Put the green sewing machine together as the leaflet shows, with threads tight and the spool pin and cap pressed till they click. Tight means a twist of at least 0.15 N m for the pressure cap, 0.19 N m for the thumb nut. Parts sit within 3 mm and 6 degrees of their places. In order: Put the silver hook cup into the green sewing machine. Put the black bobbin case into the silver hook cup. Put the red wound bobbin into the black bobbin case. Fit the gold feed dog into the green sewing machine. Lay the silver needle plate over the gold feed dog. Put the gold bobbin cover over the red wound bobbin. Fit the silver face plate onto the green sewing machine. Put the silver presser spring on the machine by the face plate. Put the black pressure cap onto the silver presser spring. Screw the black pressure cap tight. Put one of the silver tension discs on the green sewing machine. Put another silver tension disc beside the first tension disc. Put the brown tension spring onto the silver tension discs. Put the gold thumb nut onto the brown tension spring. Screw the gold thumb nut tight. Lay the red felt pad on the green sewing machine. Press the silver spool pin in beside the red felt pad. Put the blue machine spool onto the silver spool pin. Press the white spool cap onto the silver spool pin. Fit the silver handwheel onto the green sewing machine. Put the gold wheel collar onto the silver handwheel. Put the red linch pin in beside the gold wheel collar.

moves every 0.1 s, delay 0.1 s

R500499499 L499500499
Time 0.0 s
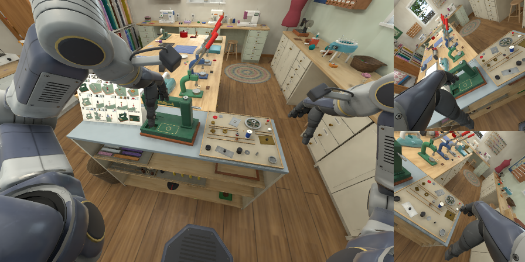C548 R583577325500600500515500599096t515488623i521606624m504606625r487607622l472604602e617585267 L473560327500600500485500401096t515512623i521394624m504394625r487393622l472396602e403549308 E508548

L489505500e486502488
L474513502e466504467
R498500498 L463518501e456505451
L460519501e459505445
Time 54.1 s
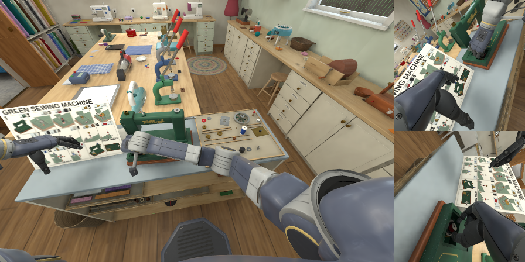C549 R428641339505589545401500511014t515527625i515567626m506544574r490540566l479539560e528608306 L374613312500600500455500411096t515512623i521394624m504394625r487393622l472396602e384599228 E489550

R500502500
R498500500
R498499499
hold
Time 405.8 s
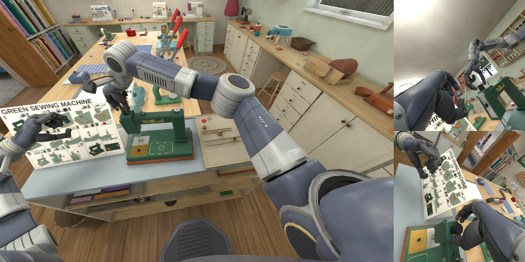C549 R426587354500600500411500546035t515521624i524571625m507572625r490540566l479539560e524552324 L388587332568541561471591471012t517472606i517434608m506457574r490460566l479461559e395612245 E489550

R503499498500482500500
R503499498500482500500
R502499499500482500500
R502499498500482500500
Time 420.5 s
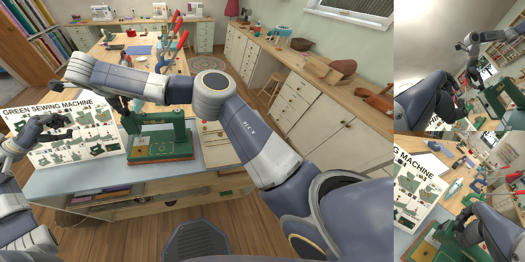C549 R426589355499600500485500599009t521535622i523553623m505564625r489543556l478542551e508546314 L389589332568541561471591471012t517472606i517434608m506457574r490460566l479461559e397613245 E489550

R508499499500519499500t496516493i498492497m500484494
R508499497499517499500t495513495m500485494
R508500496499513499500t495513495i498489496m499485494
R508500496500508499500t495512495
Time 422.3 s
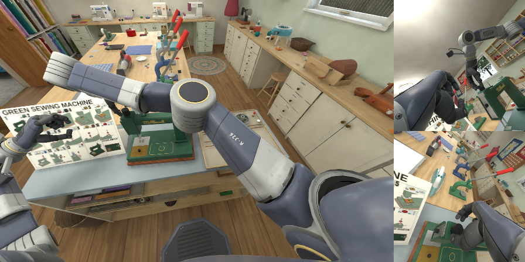C549 R427589355500600501516499599046t515515624i524575625m506577625r490541563l479539558e500546307 L389588332568541561471591471012t517472606i517434608m506457574r490460566l479461559e396613245 E489550

Rt502508501m500499500r500500502
Rt504510501
hold
hold
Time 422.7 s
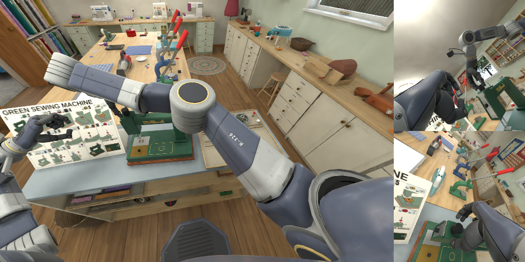C549 R426589355500600500515500599046t514515624i524576625m506576625r490541566l479539560e499547307 L388589332568541561471591471012t517472606i517434608m506457574r490460566l479461559e396613245 E489550

hold
hold
hold
hold
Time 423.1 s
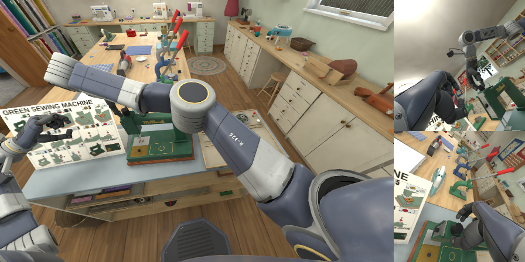C549 R426589355500600500515500599044t515517625i524576625m506576625r490541566l479539560e499547307 L388589332568541561471591471012t517472606i517434608m506457574r490460566l479461559e396613245 E489550

hold
R503500498500497500500e503497502
R504500497500492500500
R504500498500488500500
R503500499500485500500
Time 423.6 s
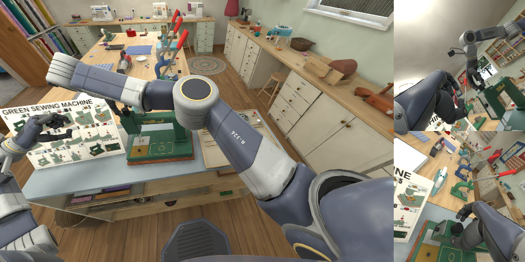C549 R427589355500600500509500600044t515517625i524576625m506576625r490541566l479539560e502545309 L388588332568541561471591471012t517472606i517434608m506457574r490460566l479461559e396613245 E489550

R502500499500483500500
R502499498500483500500
R501499498499483500500
R501499498499483500500
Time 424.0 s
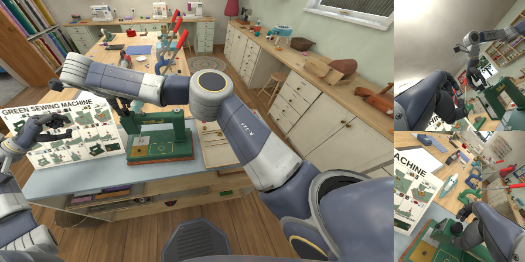C549 R427589354500600500482500598044t515517625i524576625m506576625r490541566l479539560e511545316 L388588332568541561471591471012t517472606i517434608m506457574r490460566l479461559e396613245 E489550

R501499499500483501500e514500509
R501499499500483501500
R502499499500483500500
R502500499500483500500
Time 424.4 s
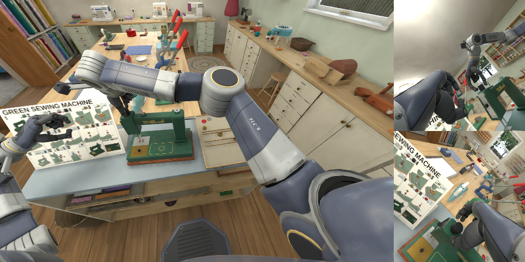C549 R427589354500600500457500590044t515517625i524576625m506576625r490541566l479539560e518546320 L388588332568541561471591471012t517472606i517434608m506457574r490460566l479461559e396613245 E489550

R502499499500483501500
R502499499500483501500
R502499499500483500500
R502500499500484500500e506504503
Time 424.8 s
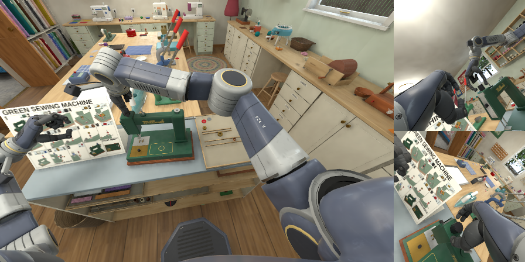C549 R427589354500600500437500578044t515517625i524576625m506576625r490541566l479539560e522548322 L388588332568541561471591471012t517472606i517434608m506457574r490460566l479461559e396613245 E489550

R501500500500487500500
R501499499500490500500
hold
R502499499500499501500
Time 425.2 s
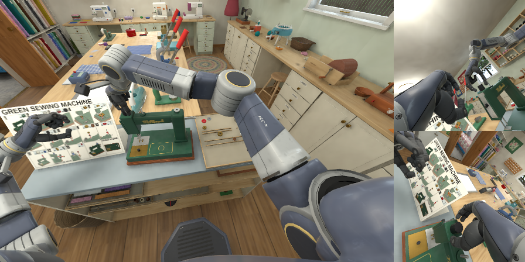C549 R427589354500600500423500563044t515517625i524576625m506576625r490541566l479539560e524549323 L388588332568541561471591471012t517472606i517434608m506457574r490460566l479461559e395612245 E489550

R502499499
hold
hold
hold
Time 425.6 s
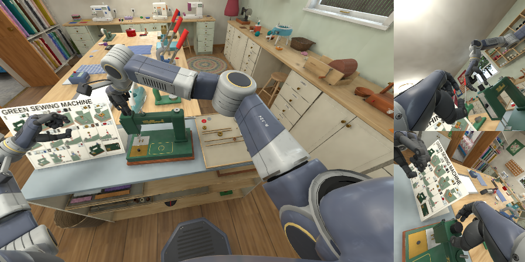C549 R427589355500600500422500563044t515517625i524576625m506576625r490541566l479539560e525550323 L388588332568541561471591471012t517472606i517434608m506457574r490460566l479461559e396612245 E489550

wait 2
Rt500505500i500495500m500495500
hold
Rt500505500m500495500
Rt500505500i500495500m500495500
Rt500505500m500495500
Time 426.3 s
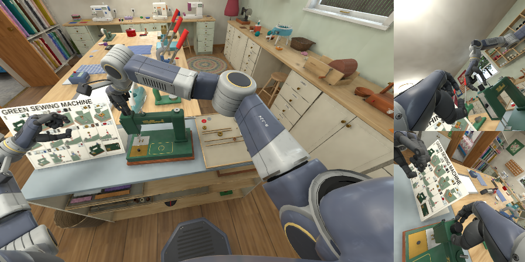C549 R427589355500600500422500563035t515522625i524571625m506571625r490541566l479539560e525550323 L388588332568541561471591471012t517472606i517434608m506457574r490460566l479461559e395612245 E489550

Rt500505500i500496500m500495500
Rt500505500i500495500m500495500
Rt500501499m500495500
Ri500495500m500495500
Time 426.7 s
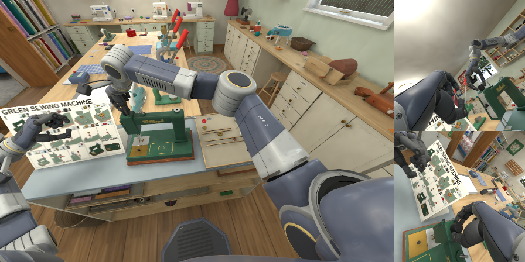C549 R427589355500600500422500563025t515526625i524566625m506565625r490541566l479539560e525550323 L388588332568541561471591471012t517472606i517434608m506457574r490460566l479461559e395612245 E489550

Ri500495500m500501500
Ri500495500m500501500
Rt501516496i499494498m500492497r500500499l500500499
Rt503528491i498489495m499486494r500500497l500500497
Rt502521494i498492497m499490496l501500497
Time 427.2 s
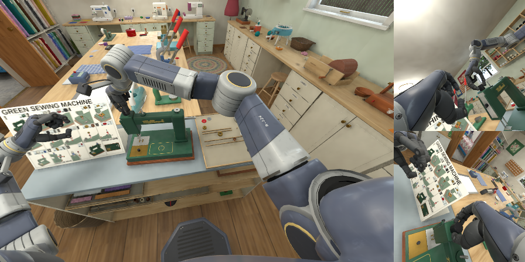C549 R427589355500600500422500563022t515526624i524562626m506564625r490541566l479539559e525550323 L388588332568541561471591471012t517472606i517434608m506457574r490460566l479461559e396612245 E489550

Rt502523493i498490496m500489495r500500497
Rt503526491i498488496m500487495r500500497l501501498
Rt503528490i498487495m500486494l500500498
Rr500500497l500500498
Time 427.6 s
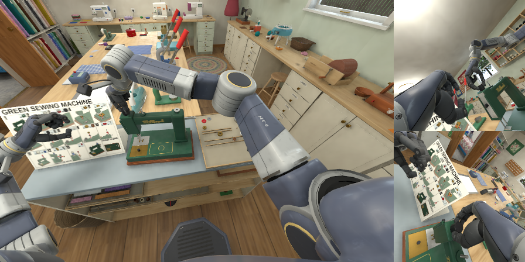C549 R427589355500600500422500563019t515528624i524562625m506563625r490541562l479540556e525550323 L388588332568541561471591471012t517472606i517434608m506457574r490460566l479461559e396612245 E489550

Rl500500498
R501499499500502500500r500501497l500501498
R501498499500505500500
R501498499500508500500r500501498l500501498
R502499499500509500500
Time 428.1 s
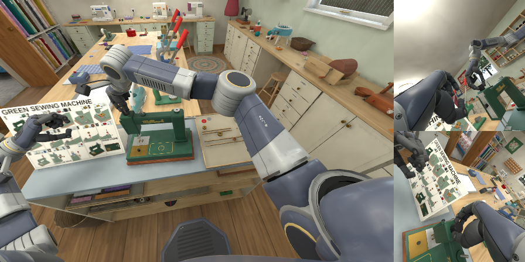C549 R427589354500600500425500567019t515528624i524561625m506563625r490541558l479541553e523549323 L388588332568541561471591471012t517472606i517434608m506457574r490460566l479461559e395612245 E489550

R502498499500507500500r500501498
Rt506532487i497486495m499484493l500501499
Rt507536484i497484493m499482491
Rt508539482i496482493m498480490r499501499
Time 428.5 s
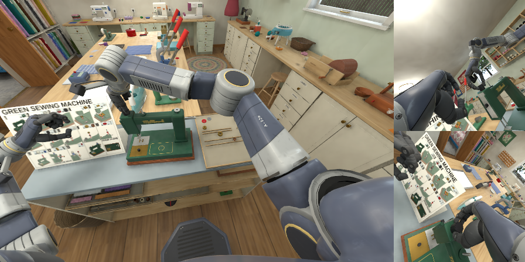C549 R427589354500600500431500572019t513528624i524561625m507563625r490542556l478542551e523548323 L388588332568541561471591471012t517472606i517434608m506457574r490460566l479461559e396612245 E489550

Rm498480490
R502499499501501500500
Rt509538482i497482492
hold
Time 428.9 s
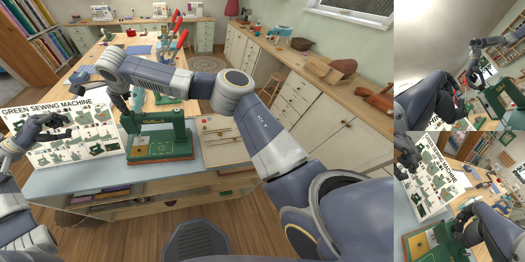C549 R427589354500600500431500572018t512529624i523561625m504562625r490543556l478542551e523548323 L388588332568541561471591471012t517472606i517434608m506457574r490460566l479461559e396612245 E489550

hold
R502499500500504500500
R502499500500508500500
R502499500500510500500
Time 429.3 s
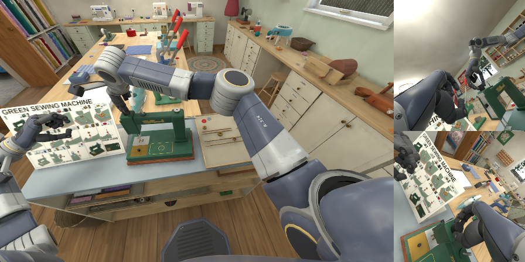C549 R427589354500600500435500576018t512529624i523561625m504563625r489543556l478542551e522548322 L388588332568541561471591471012t517472606i517434608m506457574r490460566l479461559e396612245 E489550

R502498501500510500500
hold
Rt513539482
hold
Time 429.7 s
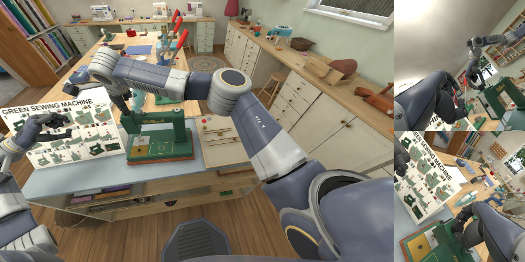C549 R427589354500600500441500581018t510529624i523560624m505563625r489543556l478542551e521547322 L388588332568541561471591471012t517472606i517434608m506457574r490460566l479461559e396612245 E489550

hold
Rt507521494i499491497m501489496
Rt499500500i500499500m500499500
Rt500499500i500502500m500501500
R503499500500501500500t500498500i499503500m499503500
Rt500498500i499504500m499504500
Rt501494500i500508500m500508500r500499502l500499501
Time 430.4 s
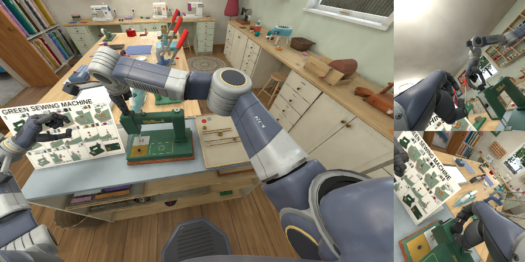C549 R427588355500600500442500582025t510525624i523564625m504566626r489543556l478542551e521547322 L388588332568541561471591471012t517472606i517434608m506457574r490460566l479461559e396612245 E489550

Rt503487500i500518500m501514500r501497503l501498505
Rt504489500i500514500r500498506l500499503
Rt504494500i500508500r500499504l501499506
Rm501502499l500499504
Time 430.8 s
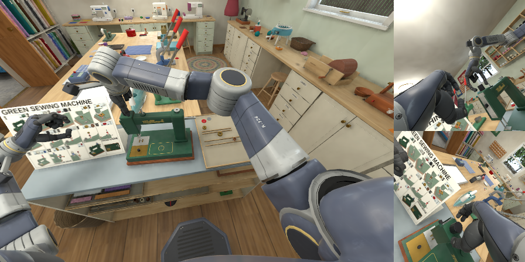C549 R427588355500600500442500582050t514514624i523579625m505579626r490540561l478540555e521547321 L388588332568541561471591471012t517472606i517434608m506457574r490460566l479461559e396612245 E489550

Rr500500502
Rr500500502l500500502
Rr500500502
Rr500500502l501500501
Rr500500502
Rr500500502
hold
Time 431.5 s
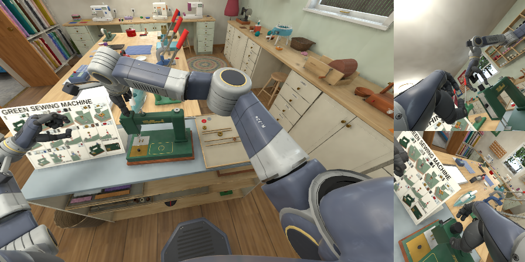C549 R427588355500600500442500582050t515514624i524579625m506579625r490540565l479539559e521547321 L388588332568541561471591471012t517472606i517434608m506457574r490460566l479461559e396612245 E489550

R501497498
R501493498
R502487499e499492498
R504481500
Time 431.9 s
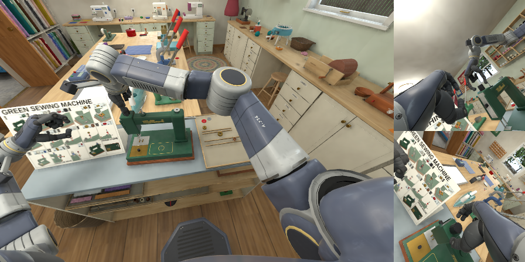C549 R427587354500600500442500582050t515514624i524579625m506579625r490540566l479539559e520547321 L388588332568541561471591471012t517472606i517434608m506457574r490460566l479461559e396613245 E489550

R508479501500498500500
R513481502500496500500
R515483502500496500500
R514486501500496500500
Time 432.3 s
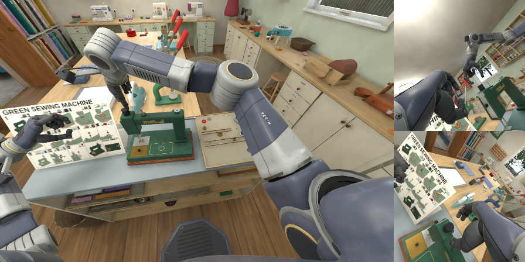C549 R431578356500600500439500579050t515514624i524579625m506579625r490540566l479539559e524543322 L388589332568541561471591471012t517472606i517434608m506457574r490460566l479461559e396613245 E489550

R510490500
hold
hold
hold
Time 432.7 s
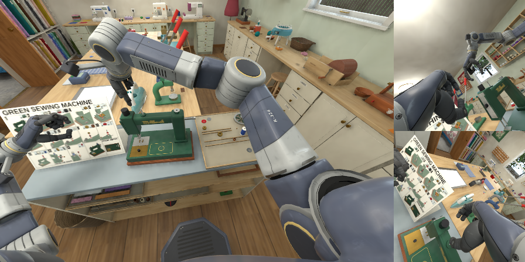C549 R433576356500600500437500578050t515514624i524579625m506579625r490540566l479539559e526542323 L388588332568541561471591471012t517472606i517434608m506457574r490460566l479461559e396613245 E489550

hold
hold
Rt500497501i499504501m500495499
Rt500490502i497513502m499483489
Rt500481500i494521500m499470471
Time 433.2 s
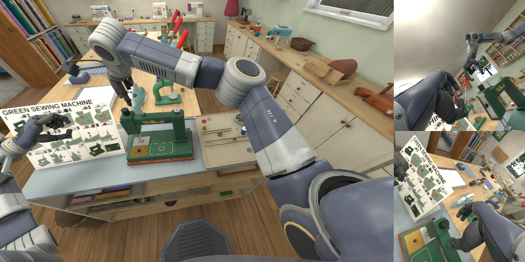C549 R433576356500600500437500578053t515510625i523585626m506573622r490540566l479539559e526542323 L388588332568541561471591471012t517472606i517434608m506457574r490460566l479461559e396613245 E489550

Rt500478498i494521498m500470458
Ri494513497m501484465
Ri497506498m501494479
Rm501499491
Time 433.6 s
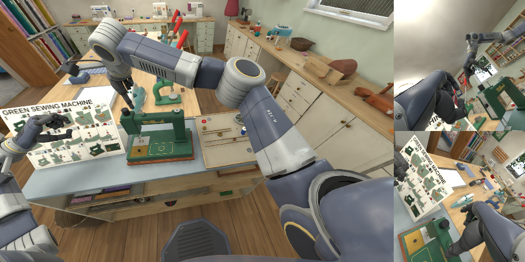C549 R433576356500600500437500578070t515489623i516605624m506544580r490540566l479539559e526542323 L388588332568541561471591471012t517472606i517434608m506457574r490460566l479461559e396613245 E489550

Rm500499496
R502499499t501507501i500496501
R506500500t501511501i500488502
R511500501500499500500t500514500
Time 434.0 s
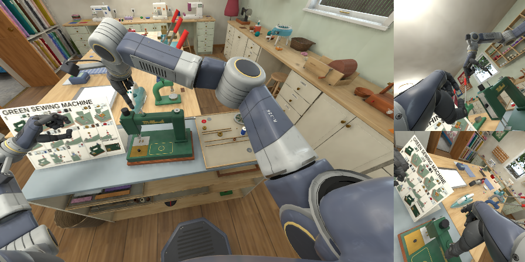C549 R433576356500600500437500578066t515492624i515603624m506543575r490540566l479539559e526542323 L388588332568541561471591471012t517472606i517434608m506457574r490460566l479461559e396613245 E489550

R519500503t500511496i500486495e517499505
R525500505500499500500t500511491i500489491e523499506
R533501509500498500500t500512484i500487484e530502507
R539502512t501509486i501489486e535505507
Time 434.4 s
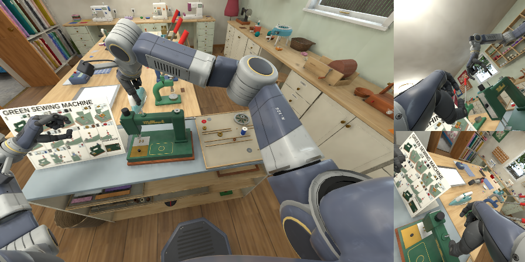C549 R442577358500600500436500577040t516509619i515584619m506543575r490540566l479539559e534542325 L388589332568541561471591471012t517472606i517434608m506457574r490460566l479461559e396613245 E489550

R544501514500498500500t501511491i501490492e539506505
R546500514500497500500t500503498i500499501e540506503
R547499515499497500500t500512497i501492497m500500497r500500498l500500498e539506501
R547498516499498500500t500503499i501497498m500500499r500500501l500499500e537506499
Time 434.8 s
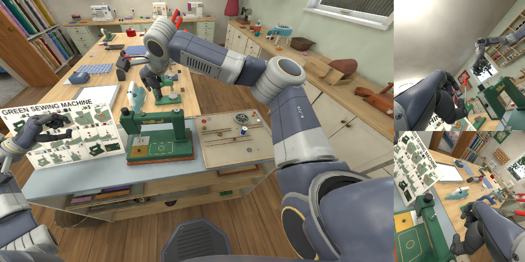C549 R461577365500600501433500574025t516519607i516575610m506543574r490540566l479539559e551544327 L388588332568541561471591471012t517472606i517434608m506457574r490460566l479461559e395613245 E489550

R547500516500498500500t500509497i502488494m500500498r500500499l500500499e536508497
R546503516500498500500t500497500i500501501m500500502r500500501l500500501e534510495
R542511518500498500500t500501500i500497500m500500501e528514495
R537520521500497500500t500496501i499505502e523519496
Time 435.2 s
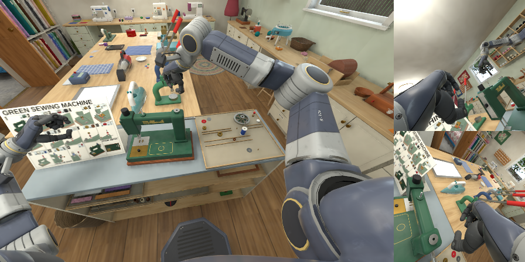C549 R482579373500600500430500572017t516524606i517568607m506543574r490540566l479539559e571548325 L388588332568541561471591471012t517472606i517434608m506457574r490460566l479461559e395612245 E489550

R533528523500497500500e518522497
R532534524500498500500e515524497
R531535525500498500500e512524497
R530533525500498500500
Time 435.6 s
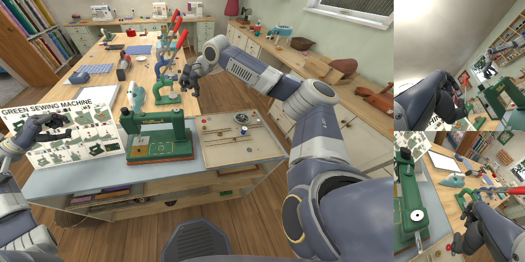C549 R495591383500600500428500569020t516522606i517571607m506543574r490540566l479539559e577556323 L388588332568541561471591471012t517472606i517434608m506457574r490460566l479461559e395612245 E489550

R530533524500498500500
R529534523500497500500
R528535523
R526537524501498500500e496518500
